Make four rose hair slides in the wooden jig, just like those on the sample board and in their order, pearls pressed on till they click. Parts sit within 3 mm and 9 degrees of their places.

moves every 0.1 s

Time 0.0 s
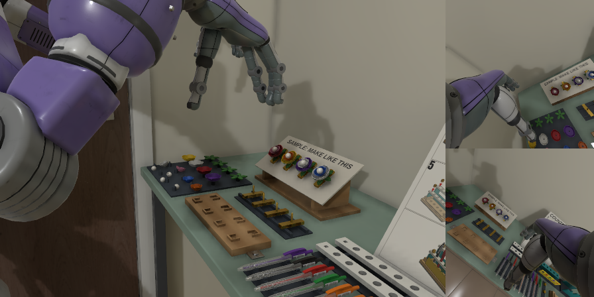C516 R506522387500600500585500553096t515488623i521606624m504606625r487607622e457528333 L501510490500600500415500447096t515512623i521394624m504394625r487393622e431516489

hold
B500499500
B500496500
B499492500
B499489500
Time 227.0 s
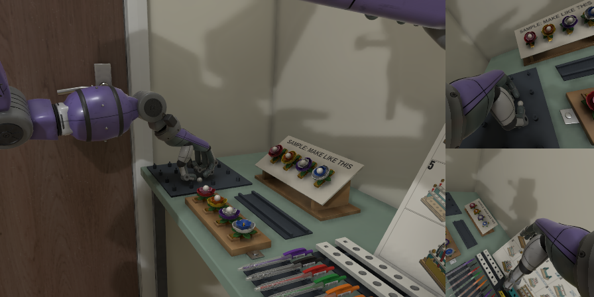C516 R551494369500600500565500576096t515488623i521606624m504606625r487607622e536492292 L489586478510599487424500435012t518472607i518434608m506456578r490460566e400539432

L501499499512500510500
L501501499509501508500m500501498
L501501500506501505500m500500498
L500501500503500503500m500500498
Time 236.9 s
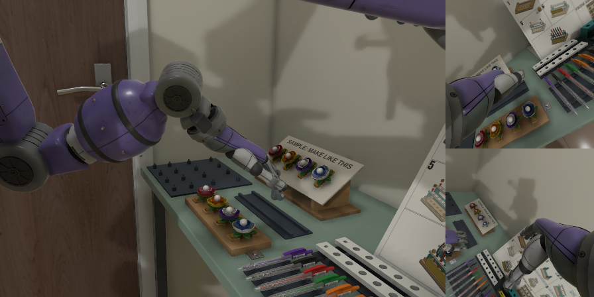C516 R551494369500600500565500576096t515488623i521606624m504606625r487607622e536492292 L513569405500600500409500458000t554411585i518397625m503405625r484389618e422550408

Lt472543503i497565507m503572454r507586463
Lt473537495i501535498m502530457r505550450
Lt480523494i501510498
Lt491508496i500503499m500501494
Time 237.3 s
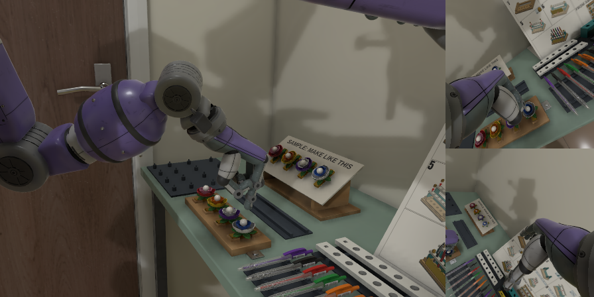C516 R551494369500600500565500576096t515488623i521606624m504606625r487607622e536492292 L513569405500600500409500458000t524453582i517446626m506456576r490460571e422550408

Lt498502498i500503499m500500497r500500494
L500502500t498502499i501505499
L499505500
L499507500
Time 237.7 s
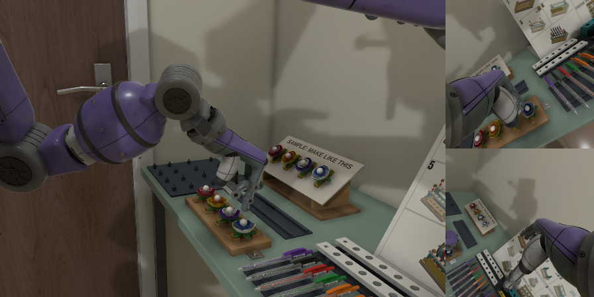C516 R551494369500600500565500576096t515488623i521606624m504606625r487607622e536492292 L512570405500600500409500458000t522455581i517452625m506456574r490460566e421550407

L500508500
L500507500
L500506500
L500505500
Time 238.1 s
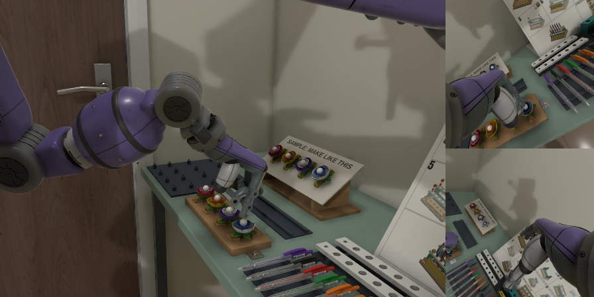C516 R551494369500600500565500576096t515488623i521606624m504606625r487607622e536492292 L512573405500600500409500458000t521456580i518453624m506456574r490460566e420550407

L500505500
L500504500
L500503500
L499503500i499498501
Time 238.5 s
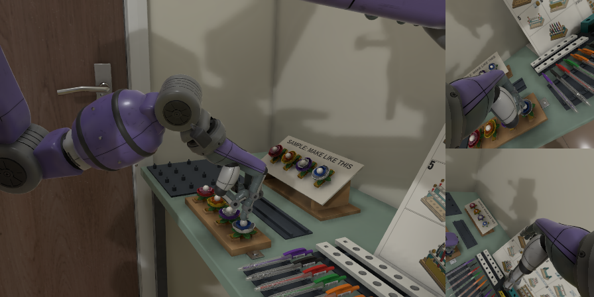C516 R551494369500600500565500576096t515488623i521606624m504606625r487607622e536492292 L513574405501600500409500458000t521456580i518454624m506456574r490460566e420551407

hold
L499500501
L498495503
L496492509
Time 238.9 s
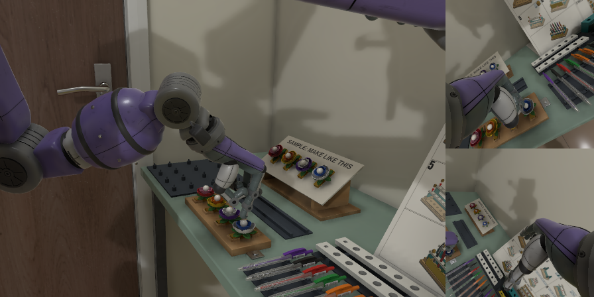C516 R551494369500600500565500576096t515488623i521606624m504606625r487607622e536492292 L512573406500600500409500458000t521456581i517452625m506456574r490460566e420551407

L493491517501500500500
L490495522
L488499524i500501500
L490501520
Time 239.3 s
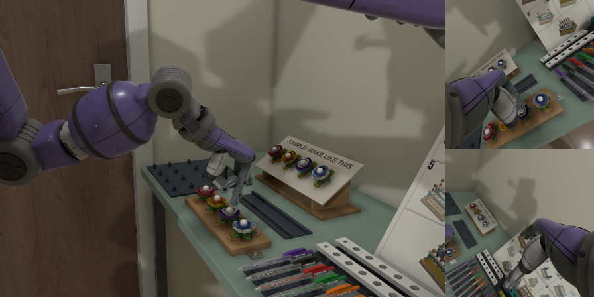C516 R551494369500600500565500576096t515488623i521606624m504606625r487607622e536492292 L508571416500600501409500458000t521456581i517452625m506456574r490460566e416549412

L494503514
L497505508
L498506503
L499505501
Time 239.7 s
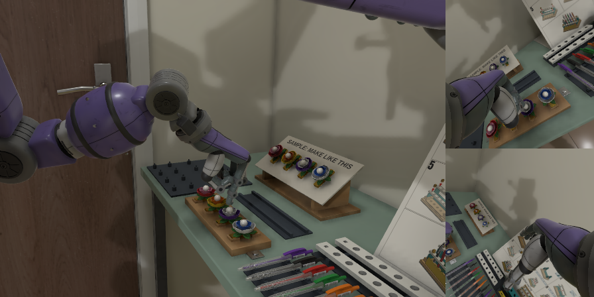C516 R551494369500600500565500576096t515488623i521606624m504606625r487607622e536492292 L506573419500600500409500458000t521456581i517453624m506456574r490460566e413549414

L500505500
L500504500
L500503500
L500503500i500499500
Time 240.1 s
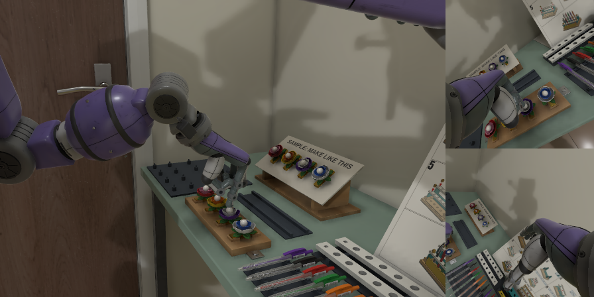C516 R551494369500600500565500576096t515488623i521606624m504606625r487607622e536492292 L506574419500600501409501458000t521456581i517453624m506456574r490460566e413549414

hold
L499499500i500498501
L498494502e500498506
L496491508i499497501
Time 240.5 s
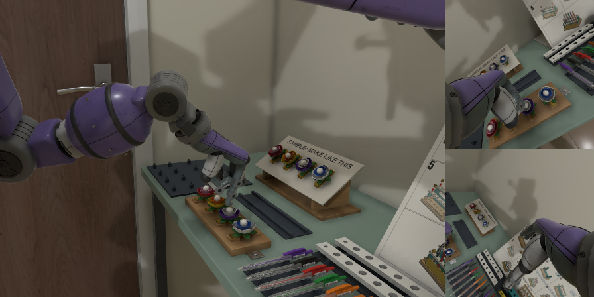C516 R551494369500600500565500576096t515488623i521606624m504606625r487607622e536492292 L506573420500600501409500458000t521456580i518452624m506456574r490460566e412549415

L493491517i499499500
L490495523
L489499525
L490502521
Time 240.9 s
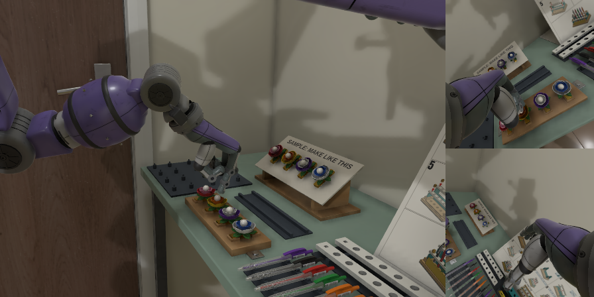C516 R551494369500600500565500576096t515488623i521606624m504606625r487607622e536492292 L502571429500600500409500458000t521456581i517452624m506456574r490460566e409546420

L494504515i500501500
L497505508i500501500
L498505503
L499505500
